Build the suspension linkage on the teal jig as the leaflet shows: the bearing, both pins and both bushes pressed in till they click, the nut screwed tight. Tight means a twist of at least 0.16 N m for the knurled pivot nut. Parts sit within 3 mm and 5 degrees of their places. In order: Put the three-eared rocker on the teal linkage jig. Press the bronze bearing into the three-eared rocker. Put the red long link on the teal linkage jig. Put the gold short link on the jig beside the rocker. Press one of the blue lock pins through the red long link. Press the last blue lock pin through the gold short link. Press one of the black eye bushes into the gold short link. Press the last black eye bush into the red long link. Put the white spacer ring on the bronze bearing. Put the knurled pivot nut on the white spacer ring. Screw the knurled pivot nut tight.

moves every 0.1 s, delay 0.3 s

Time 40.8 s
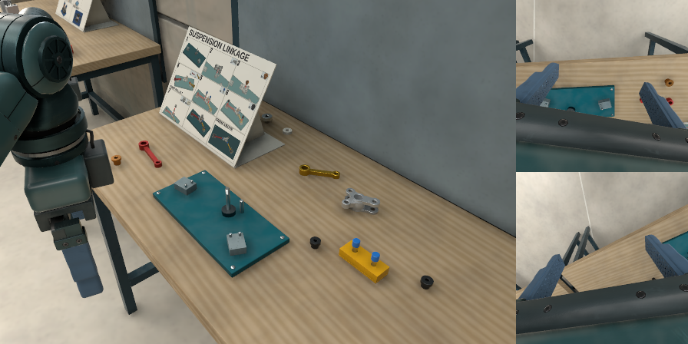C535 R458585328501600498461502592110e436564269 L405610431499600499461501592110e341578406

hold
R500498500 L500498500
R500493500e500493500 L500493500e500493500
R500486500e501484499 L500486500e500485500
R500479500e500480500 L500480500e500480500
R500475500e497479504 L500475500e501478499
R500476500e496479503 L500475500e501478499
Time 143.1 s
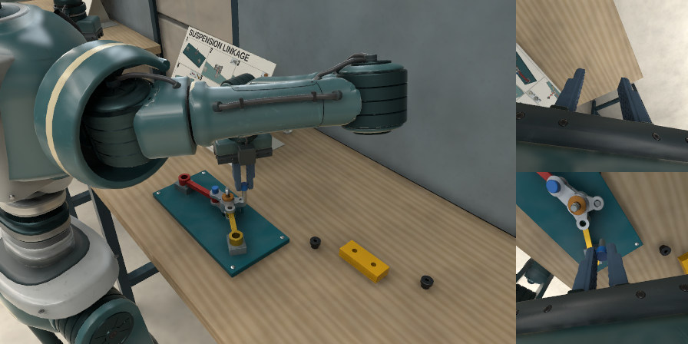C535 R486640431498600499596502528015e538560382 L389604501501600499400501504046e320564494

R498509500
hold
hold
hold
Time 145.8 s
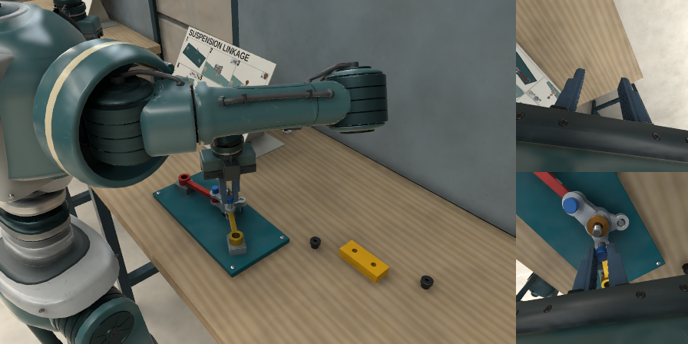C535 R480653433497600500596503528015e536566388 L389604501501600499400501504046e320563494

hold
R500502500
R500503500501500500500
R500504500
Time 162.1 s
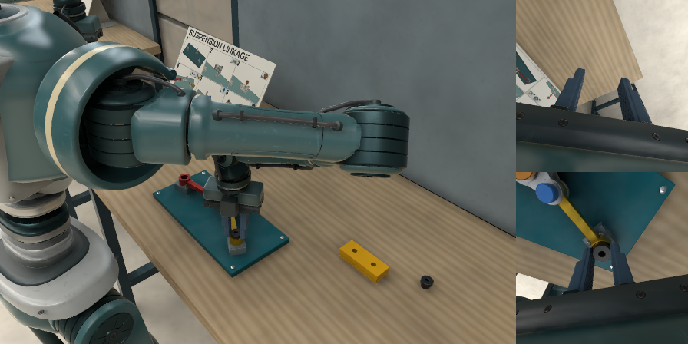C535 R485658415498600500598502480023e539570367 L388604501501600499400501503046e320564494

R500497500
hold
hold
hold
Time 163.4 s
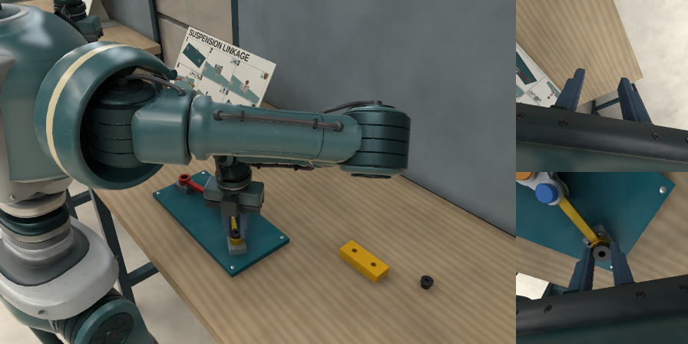C535 R485658415497600500598503480023e539570367 L389604501501600499400501504046e320564494

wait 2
R501489500
R504479499
R516482496
R530490492e498486467
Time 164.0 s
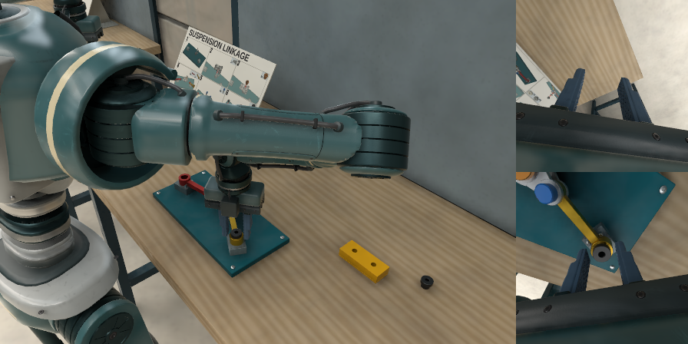C535 R485658415497600500598502480036e539570366 L389604501501600499400501504046e320564494

R539496490
R543500489
R545502489
R548502490
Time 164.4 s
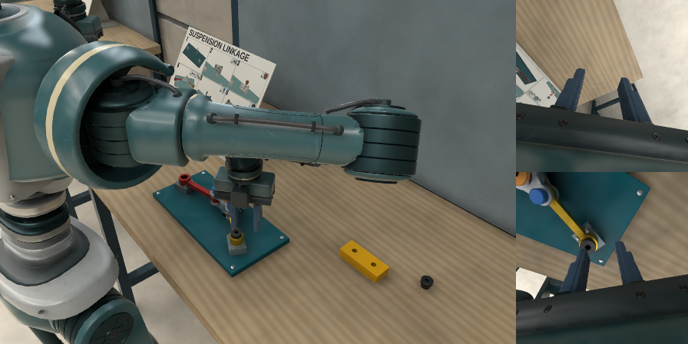C535 R494651412497600500598503480036e538564353 L389604501501600499400501503046e320563494

R549501490
R548501489
R548502489
R547503489
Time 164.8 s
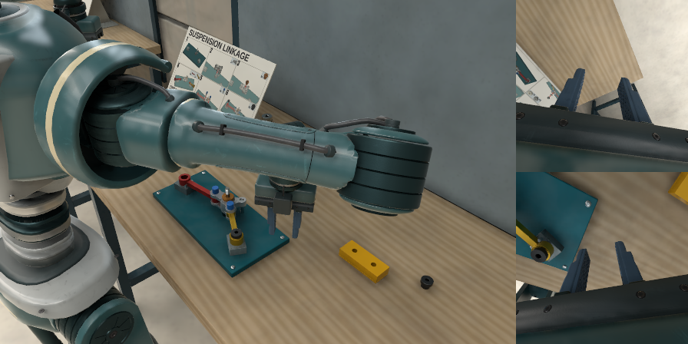C535 R515651408497600500598503480036e534564340 L389604501501600499400501504046e320563494

R547504488
R547503489
R546502489
R546504489
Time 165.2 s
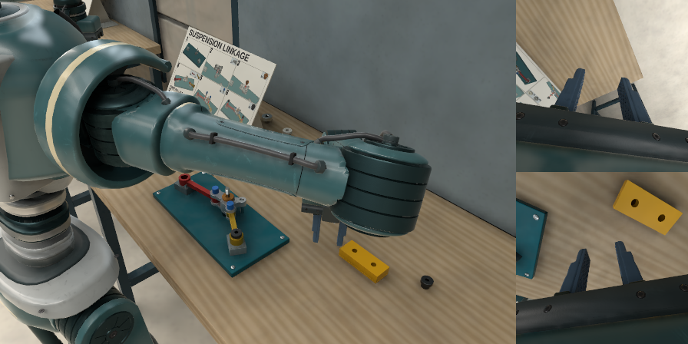C535 R536652403497600500598503480036e532564335 L389604501501600499400501504046e320563494

R545508489e506499512
R544511489e507499516
R544513489
R541513489
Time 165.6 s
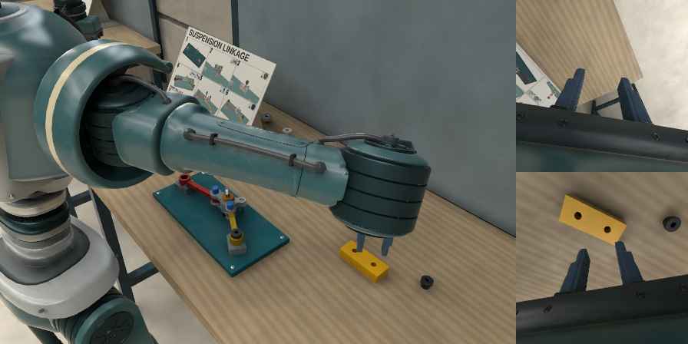C535 R557654398497600500598503480036e534564338 L389604501501600499400501504046e320563494

R532510490
R523506493
R512503497
hold
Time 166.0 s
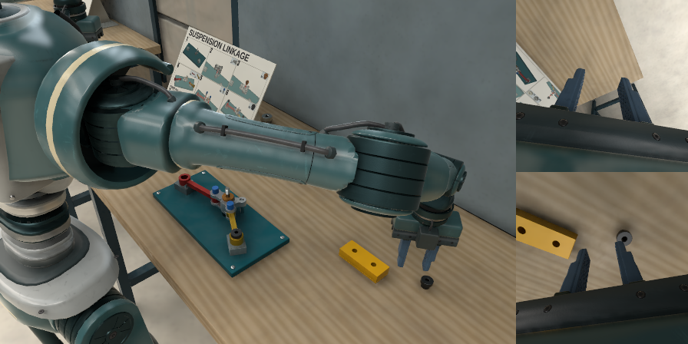C535 R574659394497600500598503480036e536566345 L389604501501600499400501504046e320564494

hold
R500500499
R500501499
R500504500
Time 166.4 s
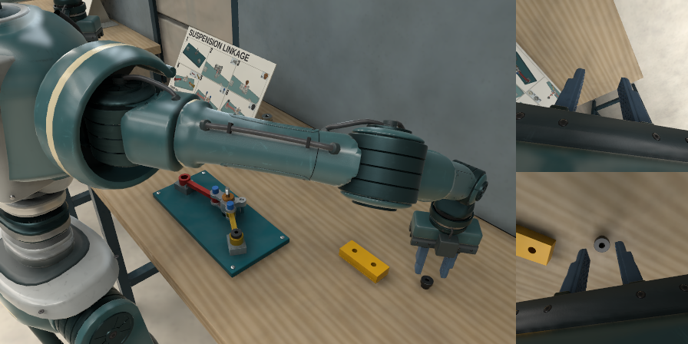C535 R580661392497600500598503480036e537567349 L389604501501600499400501504046e320564494

R499508500
R500511500
R500512499
R499510499
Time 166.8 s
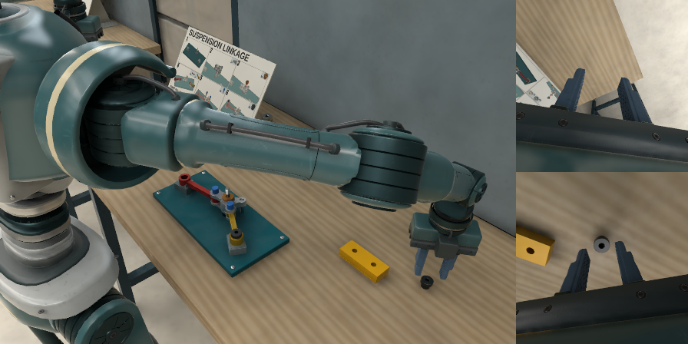C535 R580663392497600500598503480036e537568349 L389604501501600499400501504046e320564494

R500506500
R500503500
hold
hold
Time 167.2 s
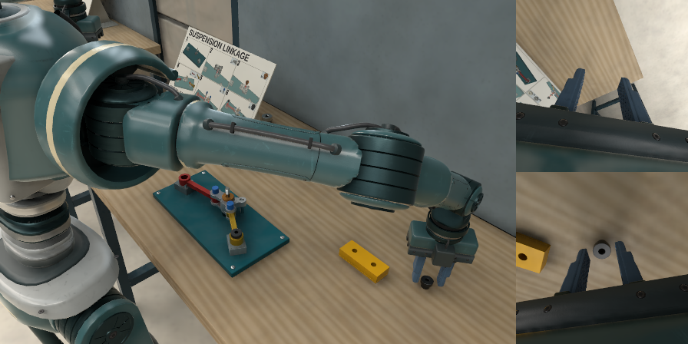C535 R580667392498600500598502480036e537570351 L389604501501600499400501504046e320564494

R500500500500500500464
hold
hold
hold
hold
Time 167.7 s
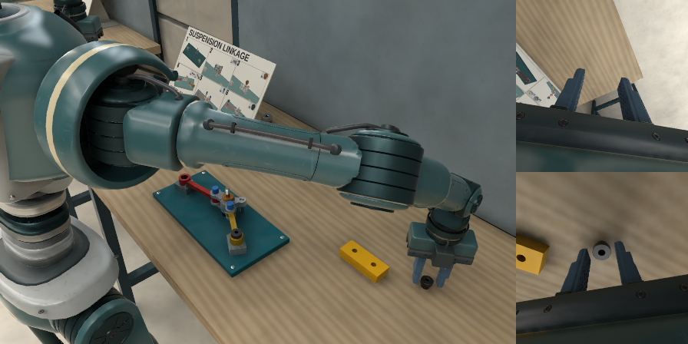C535 R580667392498600500598502480025e537570351 L389604501501600499400501504046e320564494

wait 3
R500488500
R498476501
R491471505
R481472511
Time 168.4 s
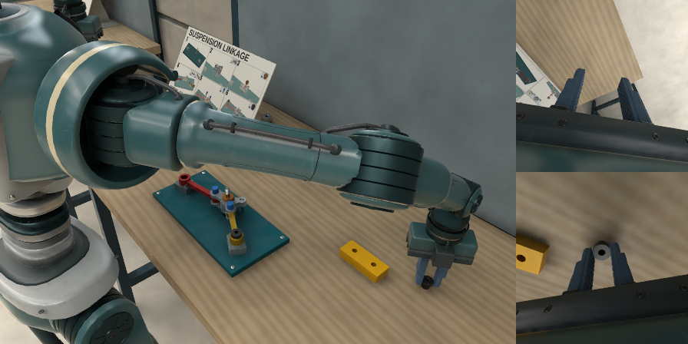C535 R580667392497600500598503480023e537569350 L389604501501600499400501504046e320564494

R470479518
R462488523
R458491524e499494496
R457491525e500494499
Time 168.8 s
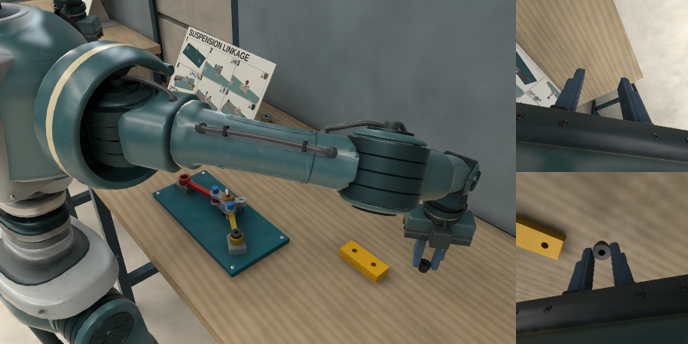C535 R574654395498600500598502480023e535565343 L389604501501600499400501504046e320564494

R457492524e501495503 Le500499501
R458492524
R458491525
R458492524
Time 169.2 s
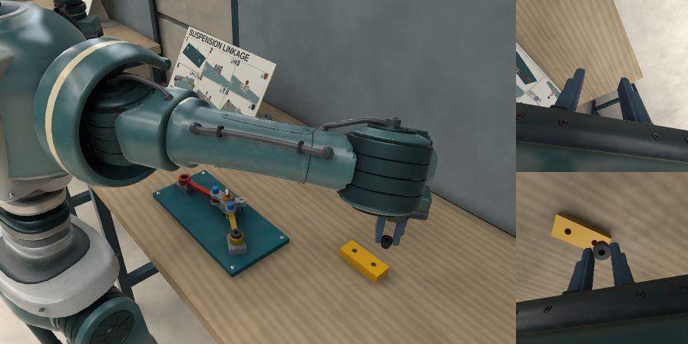C535 R558651405498600500598502480023e535563342 L389604501501600499400501503046e320563494

R459492523
R459491523e505494520 Le500500501
R458491524e505494526
R457492525e505494529
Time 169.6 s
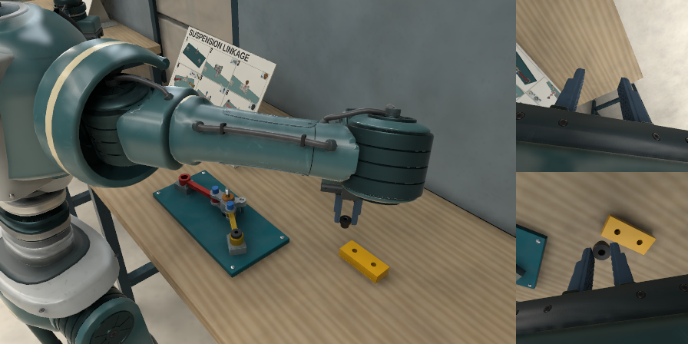C535 R536646416498600500598502480023e537561348 L389604501501600499400501504046e320563494

R457493525
R459493526
R459494526
R458494525
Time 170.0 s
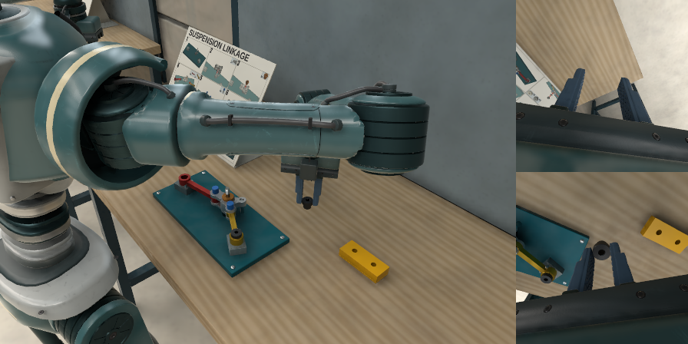C535 R520643426498600500598502480023e538559357 L389604501501600499400501504046e320564494

R457496525e495496545
R456500526e492496548
R457501526
R457501525
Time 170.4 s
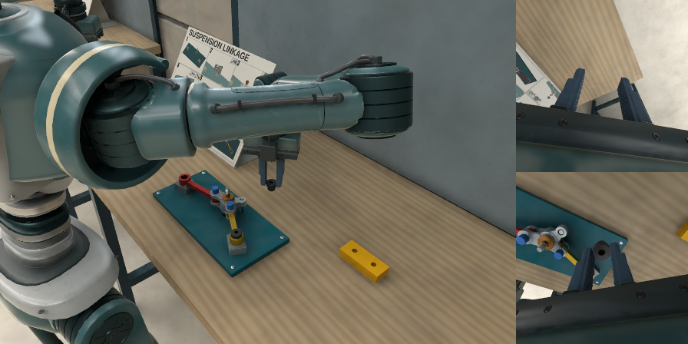C535 R501640437498600500598502480023e539558374 L389604501501600499400501504046e320564494

R457501525
R458502525
R459506525
R461511524e473508540
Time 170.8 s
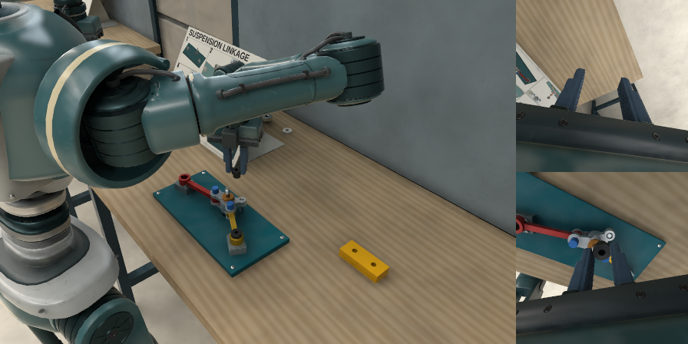C535 R479640450498600500598502480023e531558401 L389604501501600499400501504046e320563494

R463517522
R465521520
R473519515
R483515509
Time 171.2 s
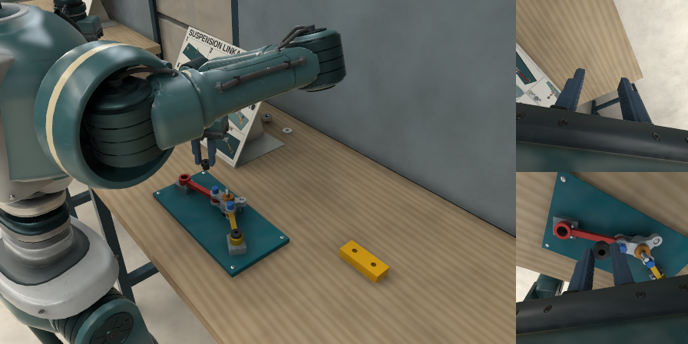C535 R461644460498600500598502480023e519563419 L389605501501600499400501504046e320565495

R491508504
hold
hold
R501500500
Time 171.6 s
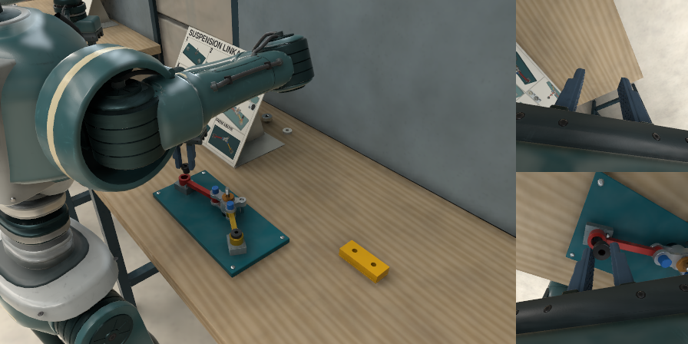C535 R450652466498600500598502480023e512568426 L389604501501600499400501504046e320564495

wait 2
R500501500
R500503500
R499505499
R499505499
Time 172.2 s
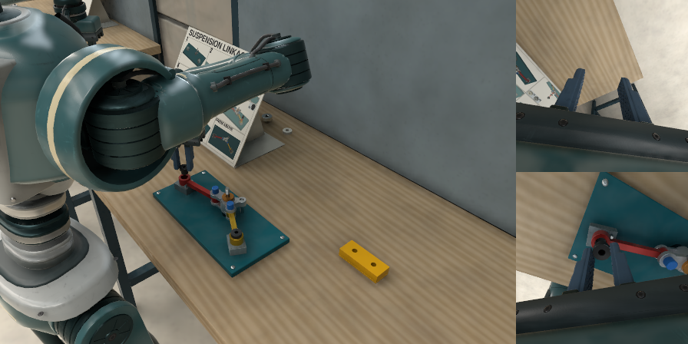C535 R450652466497600500598502480023e512568426 L389604501501600499400501504046e320564495

R499505499
R499505500
R500506500
R500506500
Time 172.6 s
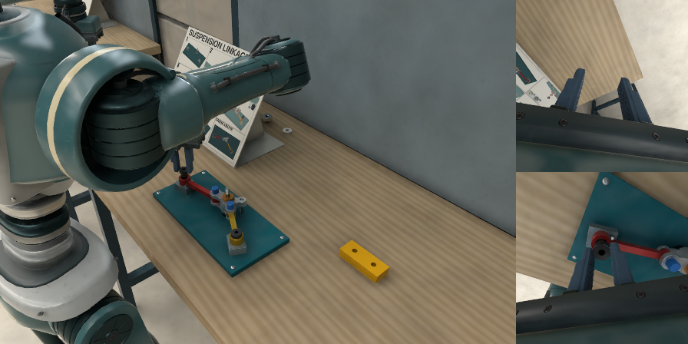C535 R450654466498600500598502480023e512570426 L389604501501600499400501504046e320564495

R500505500
R500505500
R500504500
R500503500
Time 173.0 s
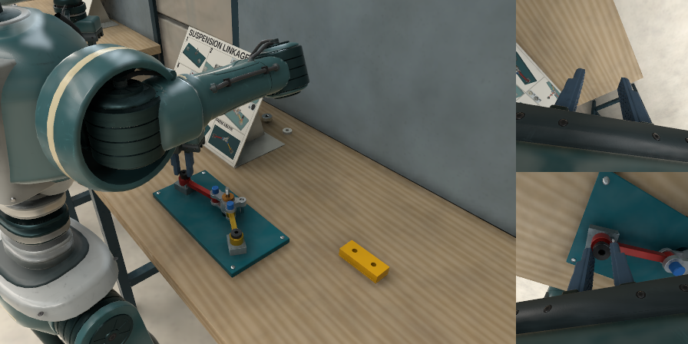C535 R449656466498600500598502480023e511571426 L389604501501600499400501504046e320564495

hold
hold
R501503500
R501504500
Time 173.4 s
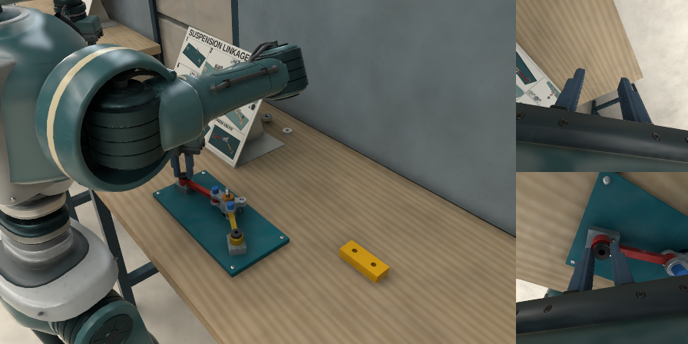C535 R449658466498600500598502480023e511572426 L389604501501600499400501504046e320564495

R501505500
R501507500
R501508500
R501510500
R501511501
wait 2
R501510500
R501508500
R501506500
R501504500
R501501501
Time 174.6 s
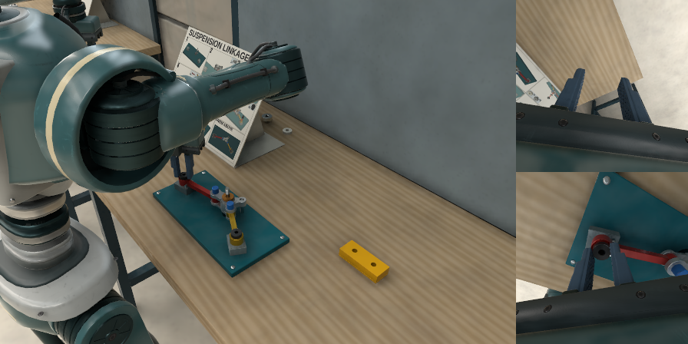C535 R449658466498600500598502480023e511572426 L389604501501600499400501504046e320564495

R501499501
R501498501
R500497500
hold
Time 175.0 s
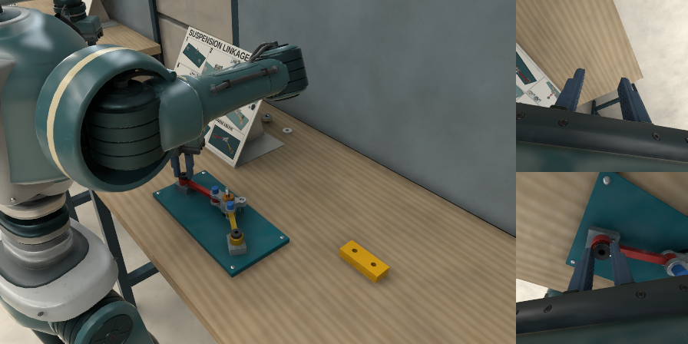C535 R449657466497600500598503480023e511572426 L389604501501600499400501503046e320565495

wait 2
R500501500
R500502500
R500502500
R501502500500500500515
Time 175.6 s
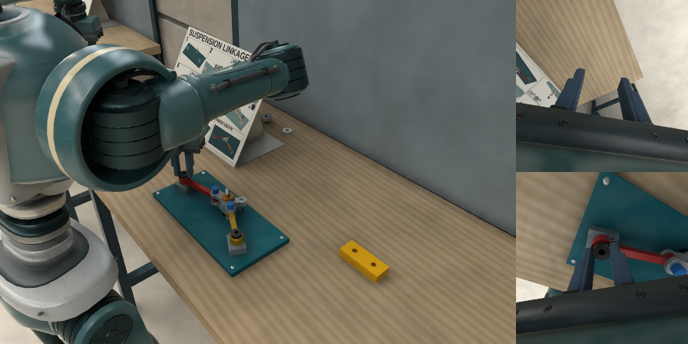C535 R449657466497600500598503480023e511571426 L389604501501600499400501504046e320564495

hold
R500501499
hold
R500499500
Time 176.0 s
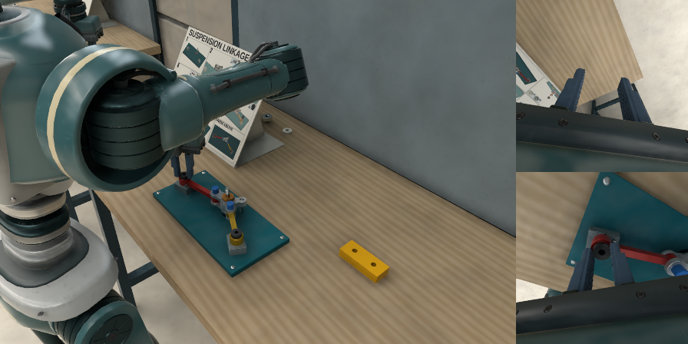C535 R449657466497600500598503480027e511572426 L389604501501600499400501504046e320564495

R500492501
R500485501
R500477500
R499471500
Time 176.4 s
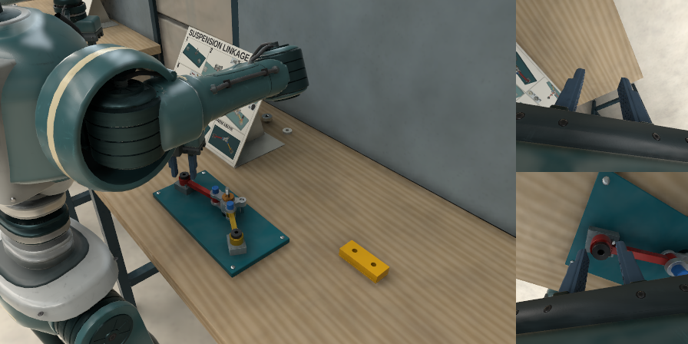C535 R450657466497600500598503480038e511571426 L389604501501600499400501504046e320564495

R499469501
R499469500
R500469501
R500470501
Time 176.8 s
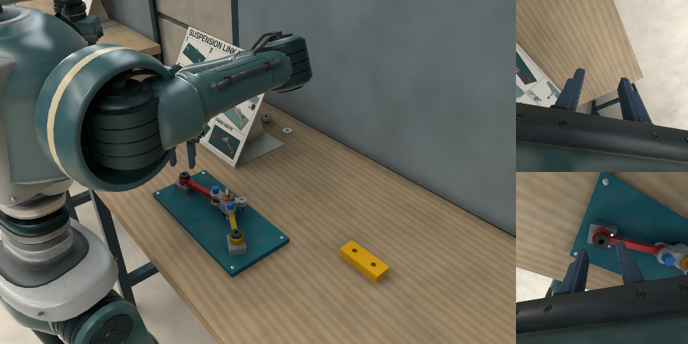C535 R449648466497600501598503480038e513566425 L389604501501600499400501504046e320564495

R500476500
R500484499
R500492499
hold
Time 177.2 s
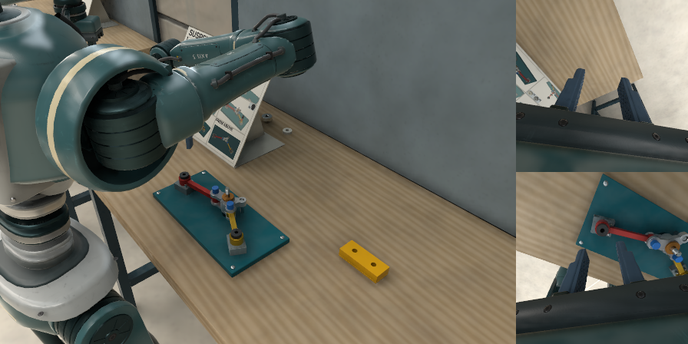C535 R449632466497600501598503480038e514558424 L389604501501600499400501504046e320564495

R500500500
hold
L500501500
R500505500e498500501 L500505500e499505500
R500512500e498507501 L500512500e499513500
R500516500e500516500 L500516500e500517500
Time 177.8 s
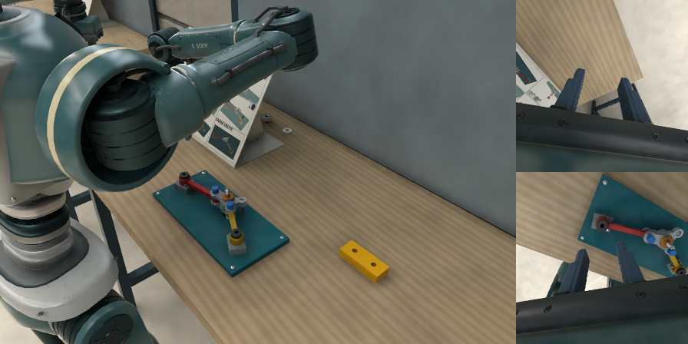C535 R449629466497600500598503480038e514557423 L389604501501600499400501504046e320564495

R500514500e500516500 L500514500e500514500
R500507500 L500507500e500507500
hold
R500500500
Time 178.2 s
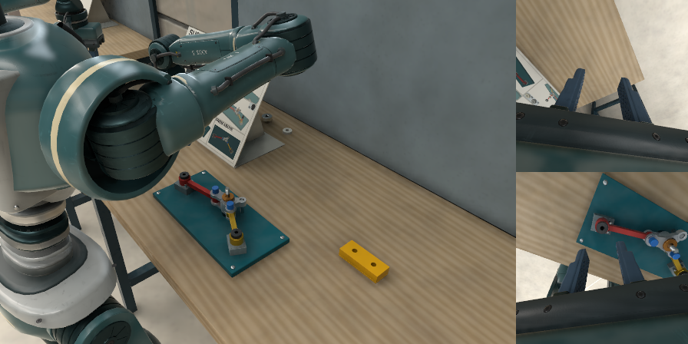C535 R449635466498600500598502480038e514562423 L389610501501600499400501504046e320570495

hold
hold
hold
B499500498
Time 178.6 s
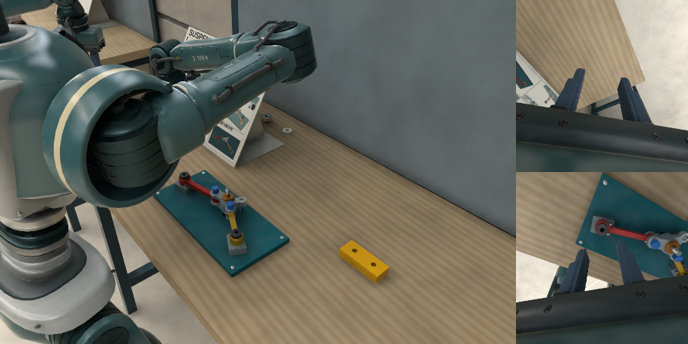C535 R449636466497600500598503480038e514562423 L389611501501600499400501504046e320571494

B499501492
B498503486
B497504480
B496505473
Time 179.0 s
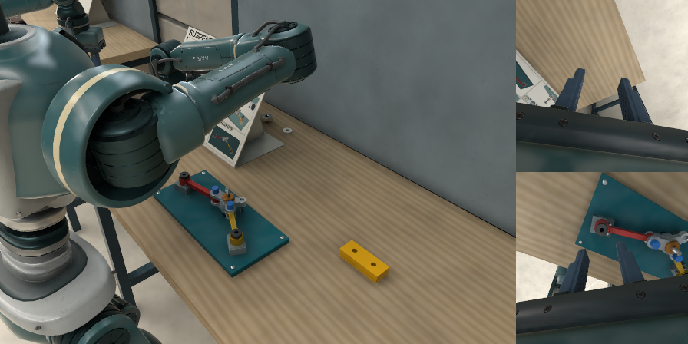C535 R450636465497600500598503479038e514562422 L389611501501600499400501505046e321571495

B495506467
B494507462
B494508457
B493509451
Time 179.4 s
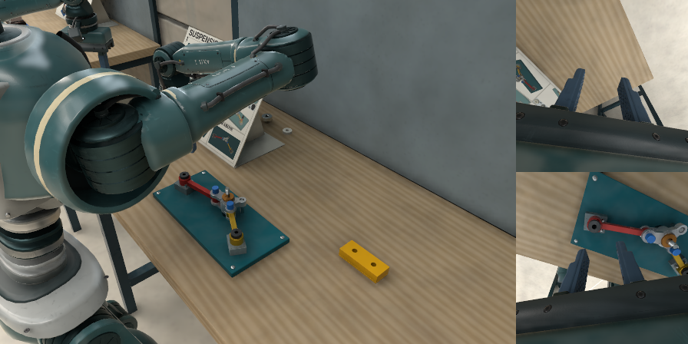C535 R453636462497600501596503471038e513562414 L396611502501600499401501513046e326571502

B493510446
B492511442
B491511437
B490512433
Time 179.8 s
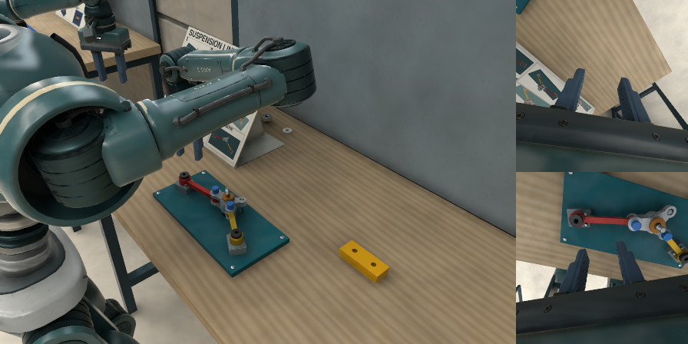C535 R458636454498600501590503457038e511562397 L408611503500600499404501527046e339571513

B490513430
B490514427
B490514424
B490515421
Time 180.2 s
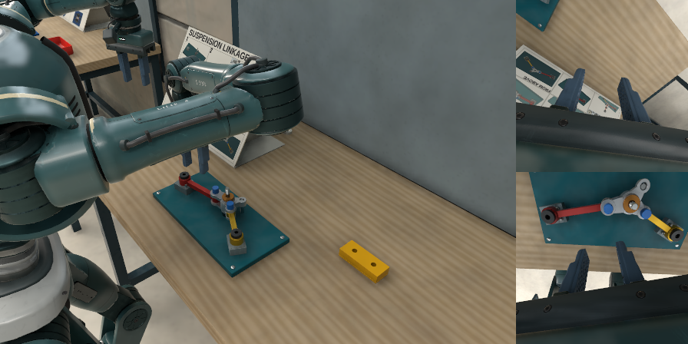C535 R463636442498600501579503439038e503562376 L424611500500600499411501546046e359571524

B489515420
B489515418
B489515417
B488516417
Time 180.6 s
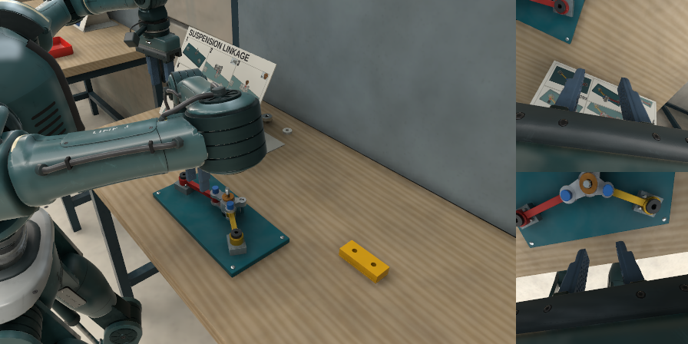C535 R466636428498600502562503422038e489562354 L442611494500600499425501566046e385571533

B488516418
B489515418
B489515419
B489515420
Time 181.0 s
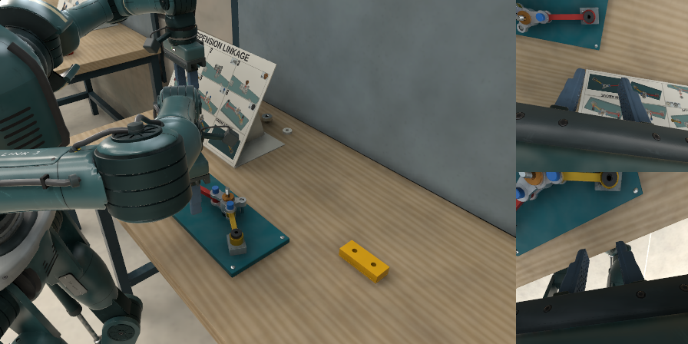C535 R466636414499600502543503410038e474562339 L457611484499600499442501582046e406571535

B490514423
B490514425
B490514428
B490513432
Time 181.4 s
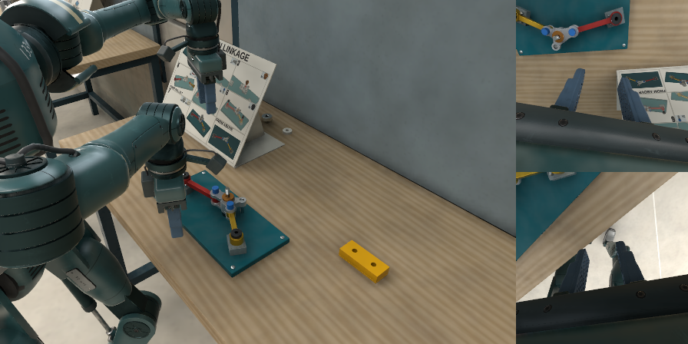C535 R461636398499600503516503401038e444562322 L471611467499600499467501594046e440571529

B491512435
B492511439
B492510444
B493509449
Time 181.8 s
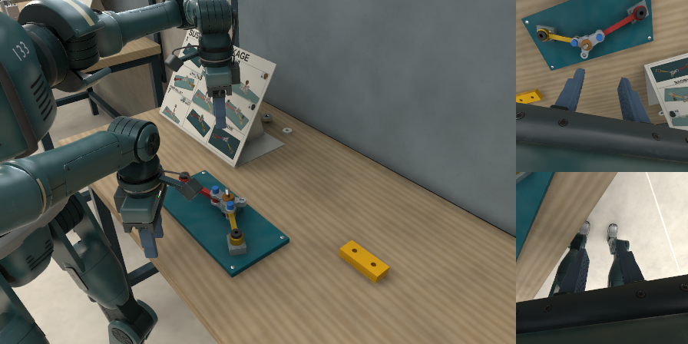C535 R454636387500600503495503400038e422562316 L479611452499600499488501599046e462571519

B493508454
B494507460
B495506465
B496506471
